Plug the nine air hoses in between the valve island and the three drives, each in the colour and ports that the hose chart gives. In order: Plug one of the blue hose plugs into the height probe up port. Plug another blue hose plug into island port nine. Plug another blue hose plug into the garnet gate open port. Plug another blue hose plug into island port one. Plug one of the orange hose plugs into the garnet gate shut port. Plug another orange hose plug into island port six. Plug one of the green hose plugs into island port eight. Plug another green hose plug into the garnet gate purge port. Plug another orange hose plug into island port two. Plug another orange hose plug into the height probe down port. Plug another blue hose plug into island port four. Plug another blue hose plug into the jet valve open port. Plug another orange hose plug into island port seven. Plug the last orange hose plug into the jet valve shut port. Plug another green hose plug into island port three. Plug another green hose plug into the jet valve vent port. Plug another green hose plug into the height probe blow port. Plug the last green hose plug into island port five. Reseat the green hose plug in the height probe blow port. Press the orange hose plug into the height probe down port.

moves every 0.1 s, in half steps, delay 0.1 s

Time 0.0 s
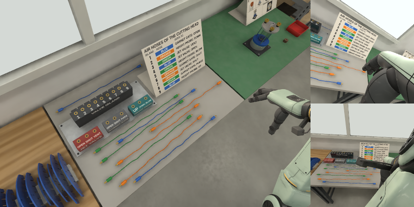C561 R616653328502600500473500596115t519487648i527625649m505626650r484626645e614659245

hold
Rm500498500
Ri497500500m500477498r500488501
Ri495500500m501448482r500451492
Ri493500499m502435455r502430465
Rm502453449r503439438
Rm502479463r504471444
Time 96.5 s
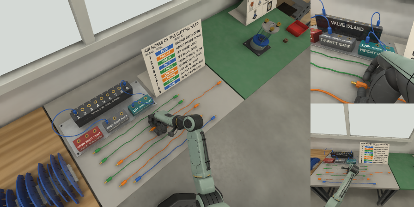C561 R517737341466591477445501583006t522540629i523579629m508552590r487548580e574712252

Rt500503500i500497502m500500501r500500501
R499510497m500500501r500500501
Ri500497501
Ri500502501
hold
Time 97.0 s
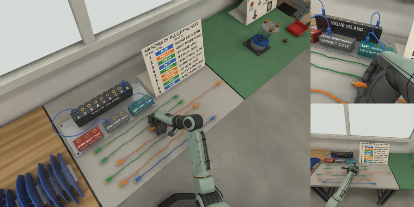C561 R517737342466591477445500583005t522541628i524577630m508552590r487548580e574712252

Rt500501500
Rt500502500
Rt500502500i499501501
R498510496t500502500
Rt499502500
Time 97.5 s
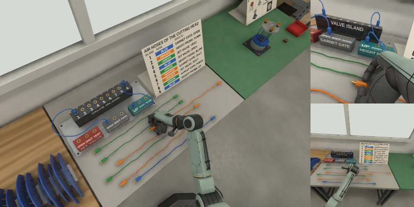C561 R517737341466591477445501583003t523543629i524578629m508552590r487548580e574712252

Rt500502500
Ri500502501
Rt500502500
Rt500502500
Ri499502502
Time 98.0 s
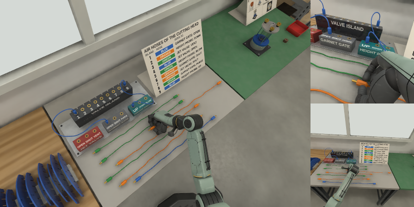C561 R517738341466591477445501583001t522545629i524578628m508552590r487548580e574712252

Rt500502500
Rt500502500i499502502
Rt500502500
Rt500502500
Rt500500499i500500501m500500499r500500499
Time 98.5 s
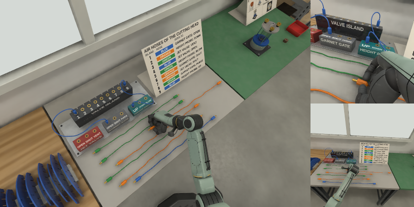C561 R517737341466591477445501583000t522547629i523579629m508552590r487548580e574712252

Rt500502497i500497500m500500496r500500496
Rt501505496i501494499
Rm500500496r500500496
Rm500500496r500500497
Rm500500496r500500497
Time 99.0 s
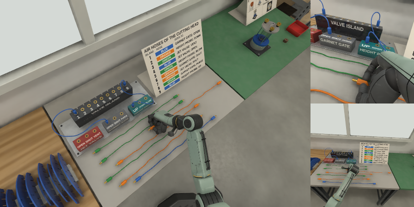C561 R517738341466591477445501583000t523549627i524577628m508552586r487548576e574712252

Rm500500496r500500497
Rm500500496r500501497
Rm500500496r500501497
Rm500500496r500501497
Rr500501497
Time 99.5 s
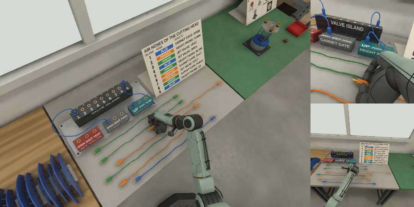C561 R517738341466591477445501583000t523549627i524577628m508553579r487549571e574712252

Rm500501498
Rr500501498
Rm500501499r499502499
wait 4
R499508494
hold
hold
Rt500503499
Rt500498500i500497501m500499503r501498503
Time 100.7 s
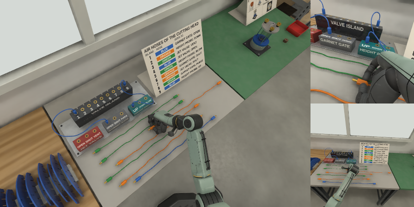C561 R517738341466591477445501583000t523549627i524577628m508554576r486552568e574712252

R499506497t500490502i500499501m500498509r501499506
Rt499486502i499501502m500500510r501497509
Rt499487502m500501509r500499507
Rt499493500i499502502m500500506r500499506
Rt500498500m500500503r500499503
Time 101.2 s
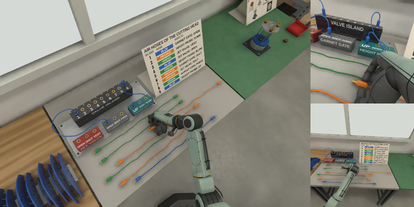C561 R517737341466591477445501583009t522536629i524577629m508553586r487549576e574712252

R499504497i499501503m500500502r500499502
R498500496
R498490496
R501480498i499501502
R510476507i500501500
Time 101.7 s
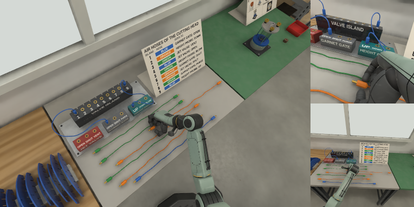C561 R517736341467591476445502583012t522534629i523578632m508553590r487548580e574712252

R515478513i500500499
R510488509i500499498
hold
hold
hold
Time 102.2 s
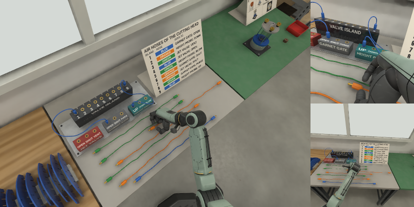C561 R519732343467591476444502583012t522534629i523578631m508553590r487548580e574710255

R500498500t500502500i500498500
R498498499501502498500t500505500i501495500
R485498490506508494500
R470500480511514491500i501495500
R464498475512518489500i500495500
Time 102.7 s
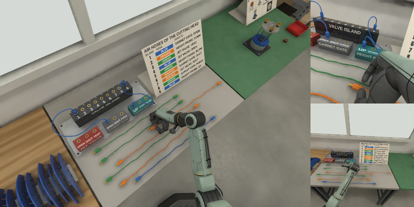C561 R518732342468592478447501585006t522538629i524574631m508553590r487548580e574711253

R464498475514520490500t500501500i500495500
R464498478515520488500t500502500i500496500
R466502479512518489500t500503500
R479516488509510494500t500504500
R493530496t500501500
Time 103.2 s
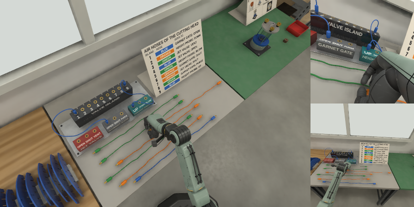C561 R508732336476597495463495593001t522541629i524568631m508553590r487548580e570715241

R501528498t500502499i500497499m500500499r500500499
R502520501t500501500i500499500m500499500r500500501
R500510500t500501499i500499499r500500501
R497502501t501504498i501497498m500500498r500500499
R494502506t500502500i500501500m500501500r500500499
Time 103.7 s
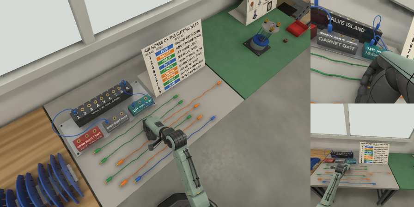C561 R507738336476597497464494593000t522544628i525567631m508552590r487548580e571716238

R491502513t500501501r499500500
R490500515m500500501r500500501
R491502513
R491502513
R491502513
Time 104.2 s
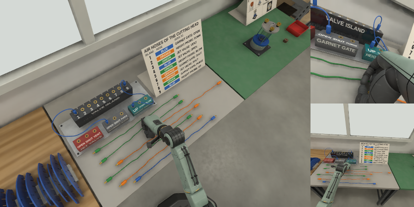C561 R505738339476597497464494593000t523546628i525568630m508553589r487548580e569714242

R490502515
R488502514t499499501
R488502514
R491502513
R493498510
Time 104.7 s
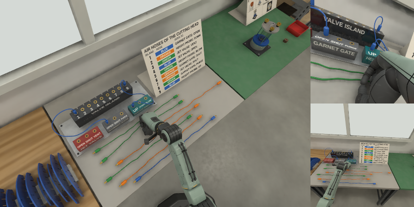C561 R502738343476597497464494593000t522545629i525568630m508553589r487548580e567713245

R497494505
R499482502
R503468499
R501464498t501501499
R500466500
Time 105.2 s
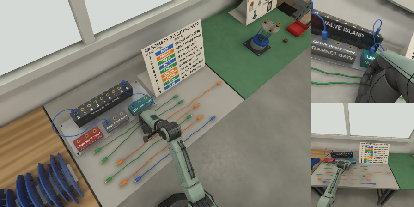C561 R502734344476597497464494593000t522545629i525568630m508553589r487548580e566712247

R499480502
hold
hold
R513492499499498502500t500496500i500504500
R527484499495496504500t500492500i499507500
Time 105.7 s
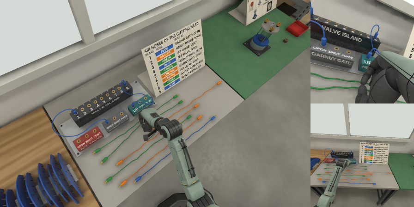C561 R502729344476597497464494593000t522545628i525568630m508553589r487548580e565712249

R541494504490488508500t500489501i499510500
R550506505484480513500t500492501
R552510506480478515500t500496500i499504500
R548510504481480514500
R536518500490488508500
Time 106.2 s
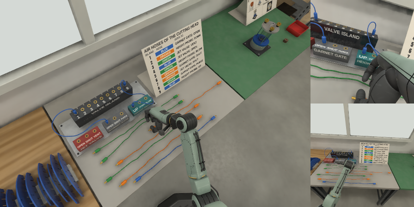C561 R514729344468593481450501587011t522535629i523578630m508553589r487548580e572710255

R522524500496496502500
R510516499
R503506499500500500500
hold
hold
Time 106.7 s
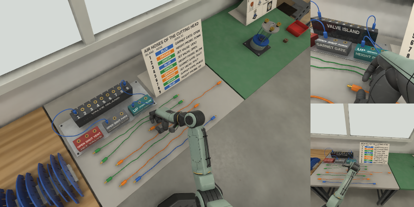C561 R518732344467591477447502585011t522535629i523578630m508553589r487548580e574710255

R493514496t500502500i500498500
R485526490t500502499i500498499r500500499
R487528491t500501500i500499500r499500500
R492522497t500501499i500498499r500500499
R498514499t500504499i501496499m500500497r500500497
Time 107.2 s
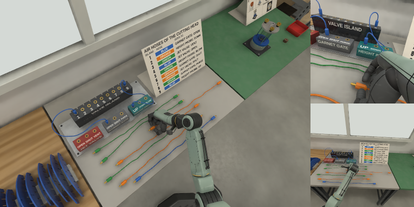C561 R516737342467591477447502585009t523536628i523577630m508552589r487548579e573711253

Rt500506498i501494498m500500496
Rt500506498r500500496
Rt500504499m500500496r500500497
Rt500499501i500501501m500500496r500500497
Rt499498502i499502502m500500496r500500497
